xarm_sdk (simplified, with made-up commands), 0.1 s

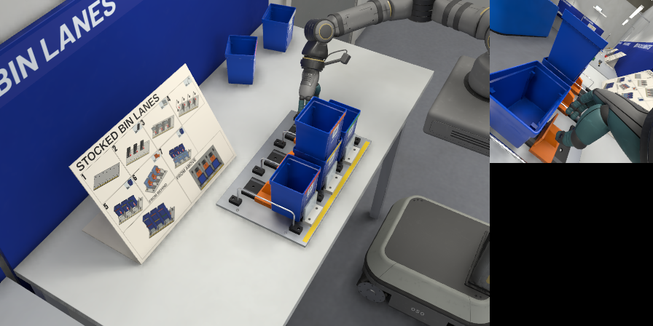R 456 283 117, -18 0 -98, 0 100 0, 32, tips 12 17 104, 18 61 105, 4 61 105. Base. Camera 11 1348 1159, 36 -57 -74, -85 -52 -1
arm.set_servo_cartesian([455.5, 283.4, 116.5, -179.9, -10.4, -180.0])
arm.set_gripper_position(340)
arm.move_thumb(12.4, 16.5, 104.0)
arm.move_index(18.2, 61.5, 105.5)
arm.move_middle(3.8, 61.2, 105.4)
base.move(0.0, 0.0, 0.0)

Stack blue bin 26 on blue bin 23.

arm.set_servo_cartesian([455.7, 283.2, 115.0, -179.8, -10.3, -179.8])
arm.set_gripper_position(339)
arm.move_thumb(12.5, 16.6, 104.0)
arm.move_middle(3.8, 61.3, 105.4)
base.move(0.0, -0.1, 0.0)
